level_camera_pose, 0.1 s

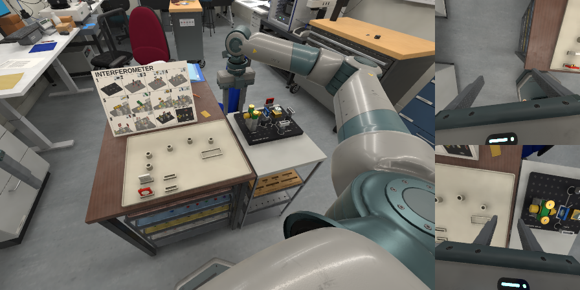R 66 429 585, 0 100 1, 96 -1 26, 54. L -541 401 191, 0 100 0, 87 0 50, 128. Camera 1338, 0 74 67, 100 0 0
R517607396500600501596499526054 L365600298500600500587500550128

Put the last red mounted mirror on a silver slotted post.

R506609386500600500596500526054
